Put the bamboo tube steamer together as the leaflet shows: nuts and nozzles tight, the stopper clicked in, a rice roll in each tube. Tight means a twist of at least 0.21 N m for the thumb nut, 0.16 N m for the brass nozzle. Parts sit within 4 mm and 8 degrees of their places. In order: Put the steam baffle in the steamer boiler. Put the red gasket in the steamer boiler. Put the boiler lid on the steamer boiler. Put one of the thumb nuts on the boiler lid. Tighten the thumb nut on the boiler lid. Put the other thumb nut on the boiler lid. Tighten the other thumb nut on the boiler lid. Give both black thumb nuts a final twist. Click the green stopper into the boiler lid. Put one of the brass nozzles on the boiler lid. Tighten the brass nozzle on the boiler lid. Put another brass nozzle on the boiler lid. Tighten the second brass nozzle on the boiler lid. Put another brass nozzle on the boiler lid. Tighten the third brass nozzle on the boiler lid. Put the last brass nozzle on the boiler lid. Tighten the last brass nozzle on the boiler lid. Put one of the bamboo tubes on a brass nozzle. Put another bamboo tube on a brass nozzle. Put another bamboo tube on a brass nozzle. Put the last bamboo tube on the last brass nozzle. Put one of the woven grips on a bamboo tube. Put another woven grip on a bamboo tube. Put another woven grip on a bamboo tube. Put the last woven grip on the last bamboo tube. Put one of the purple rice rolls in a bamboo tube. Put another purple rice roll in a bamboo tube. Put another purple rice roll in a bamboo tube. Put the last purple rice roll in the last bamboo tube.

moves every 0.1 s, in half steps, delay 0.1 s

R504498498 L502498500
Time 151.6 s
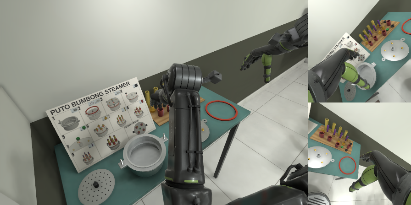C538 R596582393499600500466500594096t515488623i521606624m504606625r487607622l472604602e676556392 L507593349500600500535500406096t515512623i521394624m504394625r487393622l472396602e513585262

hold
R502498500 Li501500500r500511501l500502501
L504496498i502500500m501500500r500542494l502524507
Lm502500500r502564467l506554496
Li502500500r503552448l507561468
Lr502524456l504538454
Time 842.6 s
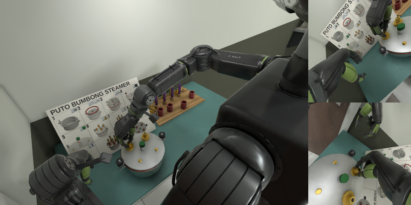C538 R465634351500600499414500449000t504537625i524557625m507544574r490541566l478540559e546568407 L438626315500600500536500407041t515481624i523425625m506425625r490460566l478461560e485633266

Rt509504499i496497498
Rt509505499
Rt505499500i499502500
Rt503497500i500504500
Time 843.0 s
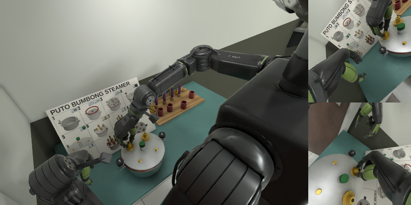C538 R465634351500600499414500449002t507534625i519559625m507544574r490541566l478540559e546568407 L438626315500600500536500407041t515481624i523425625m506425625r490460566l478461560e485633266

Rt501496500i501505500
Rt499497500i502504500
Rt496500500i505501500
Rt493503500i507497500
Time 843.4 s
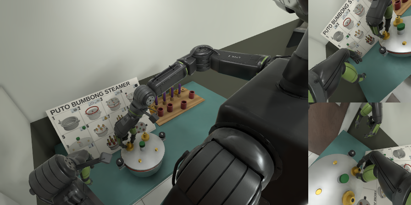C538 R465634351500600499414500450009t509530625i520564625m507544574r490541566l478540559e546568407 L438626315500600500536500407041t515481624i523425625m506425625r490460566l478461560e485633266

Rt492505499i507495500
Rt495506499i504494500
Rt500507500i500494500
Rt506508500i497493499
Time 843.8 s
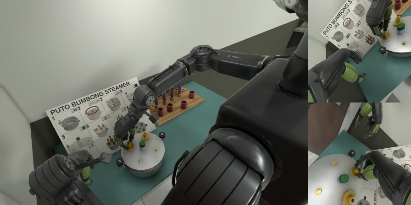C538 R465634351500600499414500450003t501534625i528560625m507544574r490541566l478540559e546568407 L438626315500600500536500407041t515481624i523425625m506425625r490460566l478461560e485633266

Rt507508500i495492498
Rt507504500i496496499
hold
hold
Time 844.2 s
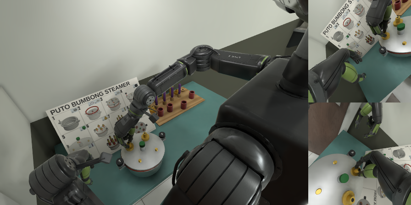C538 R465634351500600499414500450000t503538625i525556625m507544574r490541566l478540559e546568407 L438625315500600500536500407041t515481624i523425625m506425625r490460566l478461560e485633266

Rt507504500i499497499
Ri499497499
Rt507504500i498497499
Rt507504500
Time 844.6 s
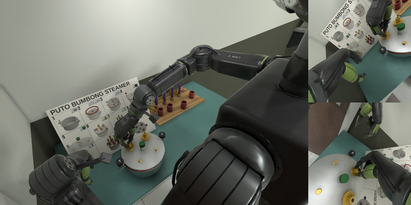C538 R465634351500600499414500449000t504537625i524556625m507544574r490541566l478540559e546568407 L438626315500600500536500407041t515481624i523425625m506425625r490460566l478461560e485633266

hold
hold
Rt502499500i501502500
Rt500496500i503505500
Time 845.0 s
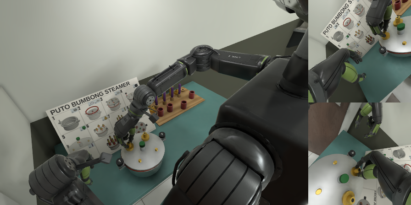C538 R465634351500600499414500449000t504537625i523557626m507544574r490541566l478540559e546568407 L438626315500600500536500407041t515481624i523425625m506425625r490460566l478461560e485633266

Rt499496500
Rt498498500i503503500
Rt497501500i503500500
Rt497502500i503498500
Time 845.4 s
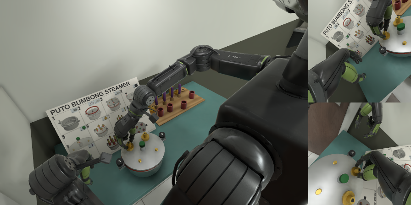C538 R465634351500600499414500450005t503533625i526561626m507544574r490541566l478540559e546568407 L438626315500600500536500407041t515481624i523425625m506425625r490460566l478461560e485633266

Rt497503500i502497500
Rt501504500i500496500
Rt505507500i497494499
Rt508508500i495492498
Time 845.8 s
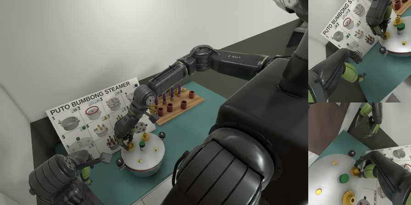C538 R465634351500600499414500450001t500535625i529558626m507544574r490541566l478540559e546568407 L438626315500600500536500407041t515481624i523425625m506425625r490460566l478461560e485633266

Rt508506500i496495498
Ri497497499
hold
Rt506504500
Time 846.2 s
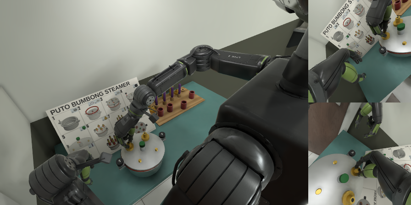C538 R465634351500600499414500450000t504538625i525555625m507545574r490541566l478540559e546568407 L438626315500600500536500407041t515481624i523425625m506425625r490460566l478461560e485633266

hold
hold
Ri498497499
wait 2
Rt505506499i499495498
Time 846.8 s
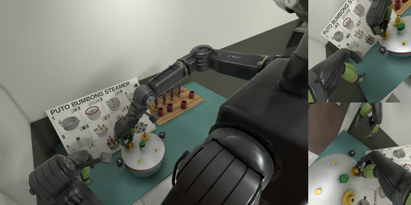C538 R465634351500600499414500449000t504537625i524556626m507544574r490541566l478540559e546568407 L438626315500600500536500407041t515481624i523425625m506425625r490460566l478461560e485633266

Rt503503500i501499499
Rt499498500i503503500
Rt498497500i504504500
Rt500496500i500505500
Rt505494500i496506500
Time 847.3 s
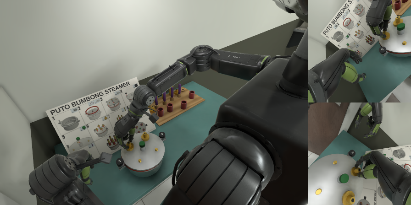C538 R465634351500600499414500450002t502535625i527559625m507544574r490541566l478540559e546568407 L438626315500600500536500407041t515481624i523425625m506425625r490460566l478461560e485633266

Rt510494500i491506500
Rt510495500i490504500
Rt499501500i500499500
Rt502499499i497500500
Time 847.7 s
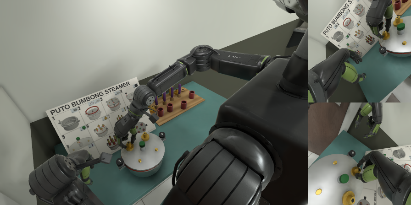C538 R465634351500600499414500449011t512529625i517565625m507544574r490541566l478540559e546568407 L438626315500600500536500407041t515481624i523425625m506425625r490460566l478461560e485633266

Rt503499499i497500500m499499500r500499500
Rt506497499i497501500
R504494500t503496500i498503500
R504488500i499503500
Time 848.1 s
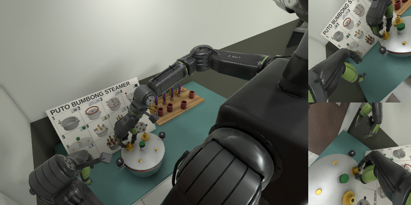C538 R465634351500600499414500450011t515528624i516565625m506544574r490540566l478540559e546568407 L438626315500600500536500407041t515481624i523425625m506425625r490460566l478461560e485633266

R502484500500494500500t500496500i499504500
R502484500500486500500
R502488500500476500500t500497500i500504500
R502490500500468500500t500497500
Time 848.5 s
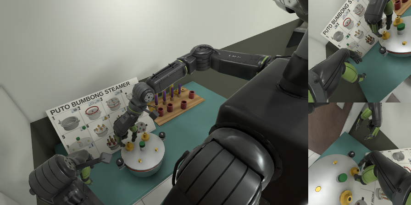C538 R465631351501600499417500443017t515524625i515569625m506544574r490540566l478540559e546567407 L438625315500600500536500407041t515481624i523425625m506425625r490460566l478461560e485633266

R504492500500464500500
R504494500500462500500t500497500i499503500
R502492502500462502500
R502490502500464502500t500497500i499503500e487512485
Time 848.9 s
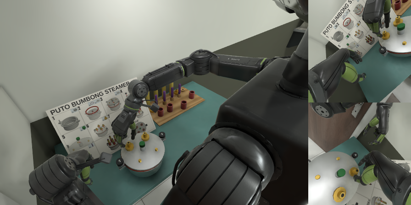C538 R465630351501600499436500424022t515521625i515572625m506544574r490540566l478540559e545572406 L438626315500600500536500407041t515481624i523425625m506425625r490460566l478461560e485633266

R504490500500464500500i500502500
R504492498500462500500t500498500i500502500
R504494500500464500500
R504492502500468500500t500498500i500501500
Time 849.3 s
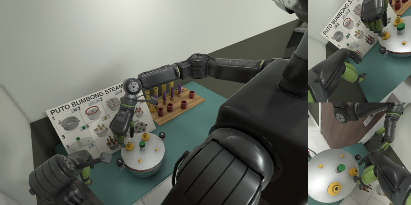C538 R465628351501600499459499409026t515519625i515575625m506544574r490540566l478540559e543575402 L438626315500600500536500407041t515481624i523425625m506425625r490460566l478461560e485633266

R504492502500476500500i500501500
R504494500500482500500
R504496500500490500500
hold
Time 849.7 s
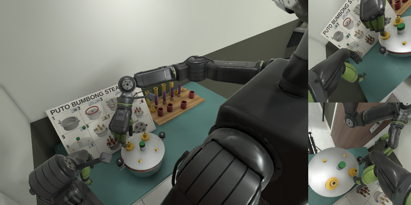C538 R466627351501600499475499403028t514517625i515576625m506544574r490540566l478540559e540576398 L438626315500600500536500407041t515481624i523425625m506425625r490460566l478461560e485633266

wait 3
Ri500501500
Rt500495501i501507501m500500508
Rt500485501i503516501m499508528
Rt501477500i506521500m499535546
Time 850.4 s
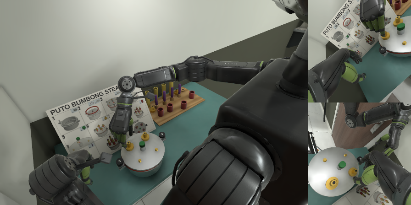C538 R466627351501600499475499403032t514514625i515581626m506543579r490540566l478540559e540576398 L438626315500600500536500407041t515481624i523425625m506425625r490460566l478461560e485633266

Rt501477498i506519499m500557541
Rt501484497i506511499m501547523
Ri503507498m502529504
Rt500497499m501514499
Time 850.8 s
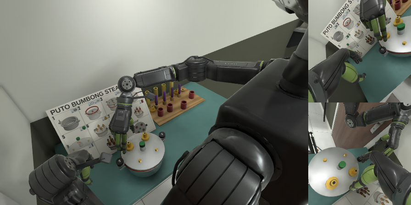C538 R466627351501600499475499403095t515489624i523603625m506596626r490540566l478540559e540576398 L438626315500600500536500407041t515481624i523425625m506425625r490460566l478461560e485633266

hold
Rt500502501i501501500m500501500
Rm500498500
Rt500505501i500501500
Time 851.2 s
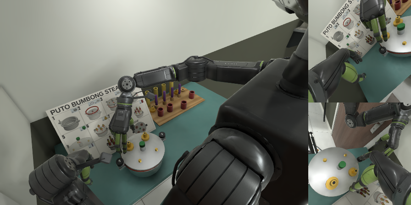C538 R466627351501600499475499403096t515488623i524602626m506605625r490540566l478540559e540576398 L438626315500600500536500407041t515481624i523425625m506425625r490460566l478461560e485633266

R502500500t500505501i500497500m500495500
R502502498t500507500i500494500m500493500
R502502498t500506500i500491499m500489500
R502500500t500507500i500494499m500493500
